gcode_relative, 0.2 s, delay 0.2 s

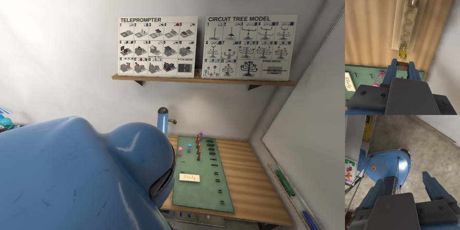R 227 -215 848, 0 0 -100, 0 -100 0, 94. L 364 716 923, 0 -1 -100, 66 75 0, 28. Base. Head 60 35. Camera 74 77 1610, 41 71 -57, 87 -50 0

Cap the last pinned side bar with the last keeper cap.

T2 G91 G1 X0.2 Y0.7 Z-1.0 A-0.2 B0.1 C0.0 S1.0
